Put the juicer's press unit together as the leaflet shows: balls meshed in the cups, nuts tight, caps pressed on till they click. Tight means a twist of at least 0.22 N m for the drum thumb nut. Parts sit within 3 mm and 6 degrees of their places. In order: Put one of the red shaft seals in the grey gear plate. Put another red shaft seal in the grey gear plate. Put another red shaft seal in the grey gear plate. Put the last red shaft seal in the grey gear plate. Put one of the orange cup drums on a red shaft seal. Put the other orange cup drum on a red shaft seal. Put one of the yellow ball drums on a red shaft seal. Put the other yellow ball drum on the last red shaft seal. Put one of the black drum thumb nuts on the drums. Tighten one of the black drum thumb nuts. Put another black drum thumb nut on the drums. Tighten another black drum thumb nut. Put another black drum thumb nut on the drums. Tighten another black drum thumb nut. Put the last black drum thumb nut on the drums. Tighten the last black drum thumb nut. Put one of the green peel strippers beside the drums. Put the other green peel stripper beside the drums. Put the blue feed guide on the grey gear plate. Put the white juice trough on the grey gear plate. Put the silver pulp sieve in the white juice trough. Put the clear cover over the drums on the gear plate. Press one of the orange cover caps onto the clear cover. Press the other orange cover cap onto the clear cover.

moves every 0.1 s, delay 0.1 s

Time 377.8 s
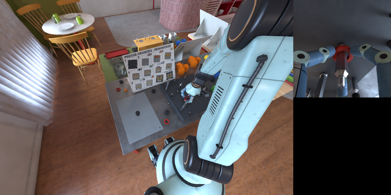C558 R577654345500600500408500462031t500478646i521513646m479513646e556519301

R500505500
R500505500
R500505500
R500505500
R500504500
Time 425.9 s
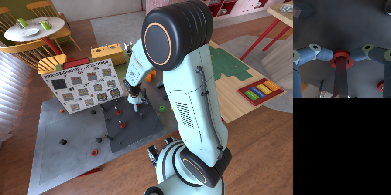C558 R483662334500600500416500446033t500475632i521511632m479512632e515526300

Rt500499500i500501500m499500500
Rt500497500i502502499m497501500
Rt500495500i504503499m496502499
Rt500494500i506504500m494503500
Rt500496500m496503500
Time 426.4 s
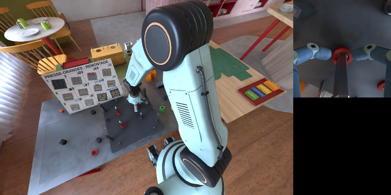C558 R483662334500600500416500446040t500471632i524513632m476514632e515526300

hold
hold
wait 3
R499493501
R499484501
R500476500
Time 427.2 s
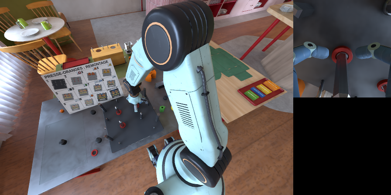C558 R483660334500600500416500446048t500468632i528515632m472516632e515525299

R500470499
R500462500
R499456501
R500454500
R499455497500501499500
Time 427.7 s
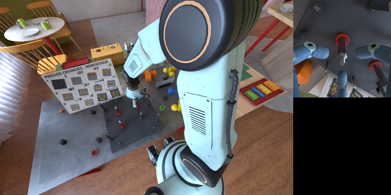C558 R482642335500600500416500446048t500468632i528516632m472516632e523517290

R492464488
R483474478500501500500
R475486471499502500500
R471495466499502500500
R471500464
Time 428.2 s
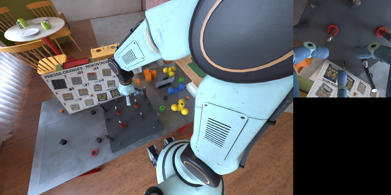C558 R476625326501600500415501448048t500468632i528516632m472516632e528511279

R471501463499501500500
R471502464499502500500
R470502464500502501500
R471501465500502501500
R471500463
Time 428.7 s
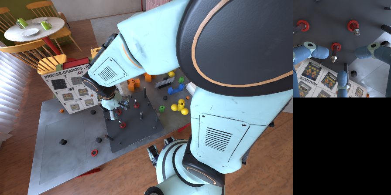C558 R459625306501600501413501451048t500468632i528516632m472516632e523512276

R472500463499501501500
R471500463499502501500
R471499464499502500500
R471499465499502500500
R471500464
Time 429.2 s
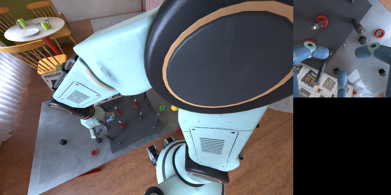C558 R443624286501600501411501454048t500468632i528516632m472516632e514514272

R472501463499501501500
R472503463499502501500
R473507465
R475518469500502500500
R479530474500502500500
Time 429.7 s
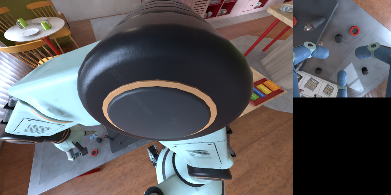C558 R427626266501600500410501456048t500468632i528516632m472516632e502519266

R487540483499502501500
R496545493499502501500
R500546499500502501500
R500545500500502501500
R500541500
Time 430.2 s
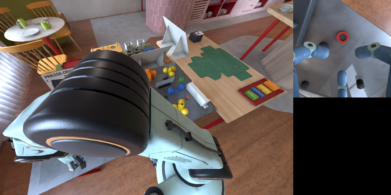C558 R421647259501600500408501460048t500468632i528516632m472516632e487529264

R499534501500501501500
R500526501
R501518500500501500500
R500509499
hold
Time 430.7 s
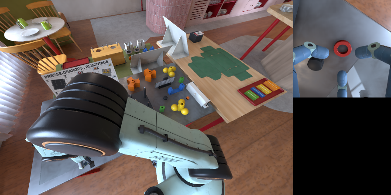C558 R421664259501600500407501462048t500468632i528516632m472516632e479537264

hold
hold
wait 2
R500502500
R500504500
R500505500
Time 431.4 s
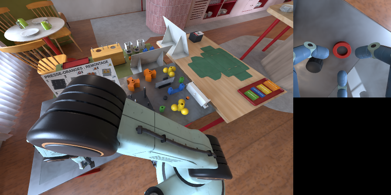C558 R421665258501600500407500462048t500468632i528516632m472516632e479538264

R500505500
R500505501
R500506501
R501506500
R501505500
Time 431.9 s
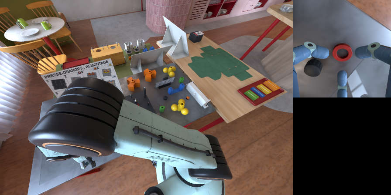C558 R421668259501600500407501462048t500468632i528516632m472516632e477539264

R500505500
R500506500
R500506499
R501505499
R500503500
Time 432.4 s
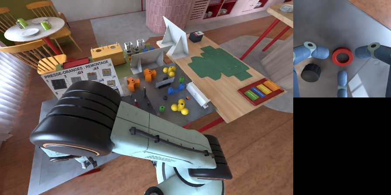C558 R421671259501600500407500462048t500468632i528516632m472516632e476541264

R500502500
R500502500
hold
R500501500
R500502500
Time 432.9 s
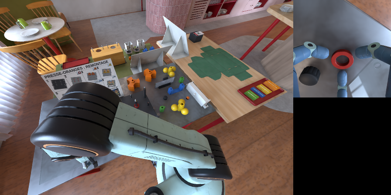C558 R421672259501600500407501462048t500468632i528516632m472516632e475542264

hold
R500501500
R500501500
R500502500
R500502501
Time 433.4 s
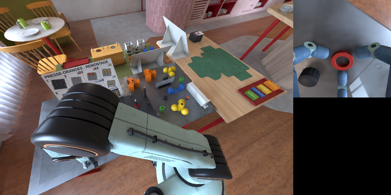C558 R421673258501600500407500462048t500468632i528516632m472516632e475542264

R500500500m500500501
Ri500501501
R500500500
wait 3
Rt500504500i495498500m504497500
hold
Ri496497500m504497500
